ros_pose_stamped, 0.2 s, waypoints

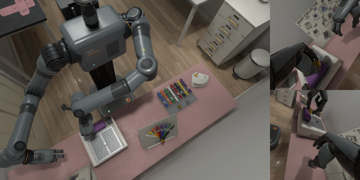R 390 -496 115, 1 0 -100, 56 83 1, 52, tips 17 12 124, 27 81 125, 6 81 125, -13 40 66. L 387 -276 167, -1 1 -100, -93 37 1, 18, tips 16 -26 123, 25 -62 125, 6 -60 125, -14 -43 56. Base. Camera 612 -144 1043, -31 23 -92, 54 84 3
right_pose: {position: {x: 0.3904, y: -0.4962, z: 0.1154}, orientation: {x: 0.293, y: 0.956, z: 0.002, w: 0.002}}
right_gripper: {position: 0.0520}
right_thumb: {thumb_x: 0.0172, thumb_y: 0.0125, thumb_z: 0.1237}
right_index: {index_x: 0.0266, index_y: 0.0809, index_z: 0.1248}
right_middle: {middle_x: 0.0056, middle_y: 0.0810, middle_z: 0.1245}
right_ring: {ring_x: -0.0131, ring_y: 0.0402, ring_z: 0.0664}
left_pose: {position: {x: 0.3869, y: -0.2759, z: 0.1668}, orientation: {x: 0.563, y: -0.826, z: -0.005, w: 0.000}}
left_gripper: {position: 0.0183}
left_thumb: {thumb_x: 0.0165, thumb_y: -0.0260, thumb_z: 0.1234}
left_index: {index_x: 0.0248, index_y: -0.0620, index_z: 0.1252}
left_middle: {middle_x: 0.0056, middle_y: -0.0597, middle_z: 0.1248}
left_ring: {ring_x: -0.0136, ring_y: -0.0431, ring_z: 0.0563}
base: {forward: 0.0000, left: 0.0000, turn_left: 0.000}

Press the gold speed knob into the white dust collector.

right_pose: {position: {x: 0.3903, y: -0.4961, z: 0.1155}, orientation: {x: 0.293, y: 0.956, z: 0.003, w: 0.002}}
right_thumb: {thumb_x: 0.0175, thumb_y: 0.0122, thumb_z: 0.1237}
right_index: {index_x: 0.0263, index_y: 0.0809, index_z: 0.1248}
right_middle: {middle_x: 0.0056, middle_y: 0.0809, middle_z: 0.1245}
right_ring: {ring_x: -0.0132, ring_y: 0.0402, ring_z: 0.0665}
left_pose: {position: {x: 0.3880, y: -0.3109, z: 0.1602}, orientation: {x: 0.563, y: -0.827, z: 0.000, w: 0.001}}
left_gripper: {position: 0.0037}
left_thumb: {thumb_x: 0.0193, thumb_y: -0.0493, thumb_z: 0.1163}
left_index: {index_x: 0.0239, index_y: -0.0476, index_z: 0.1201}
left_middle: {middle_x: 0.0056, middle_y: -0.0505, middle_z: 0.1207}
left_ring: {ring_x: -0.0135, ring_y: -0.0432, ring_z: 0.0563}
